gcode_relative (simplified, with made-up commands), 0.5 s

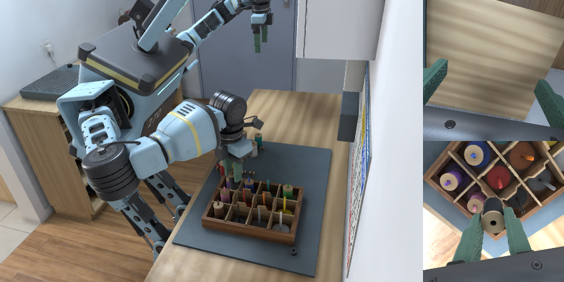R 455 -255 148, 0 0 -100, 87 -49 0, 26. L 400 344 308, 0 0 -100, 0 100 0, 110. Base. Camera 700 -957 751, -33 77 -55, 94 33 -9

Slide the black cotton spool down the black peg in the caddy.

T1 G91 G1 X19.7 Y-42.5 Z-5.0 A0.3 B0.1 C2.2 S16.8
